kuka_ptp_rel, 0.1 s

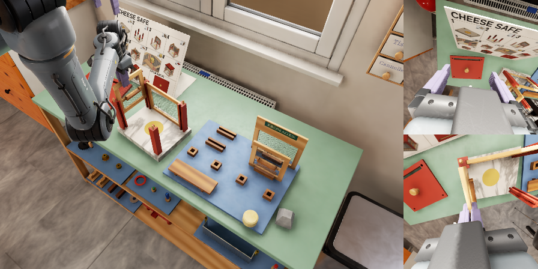R joints 0 -1 -35 96 -4 -97 45, 361 -13 235, 0 0 -100, -12 -99 0, 7. L joints 30 -2 11 74 -29 -106 19, 587 259 341, 0 0 -100, 0 -100 0, 94. Torso joints 786. Base. Camera -177 -714 978, 52 34 -79, 55 -84 0

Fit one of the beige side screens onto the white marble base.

R: PTP_REL {A1 0.01, A2 0.03, A3 -0.02, A4 -0.37, A5 0.02, A6 0.38, A7 0.00}
R: GRIP(0.0)
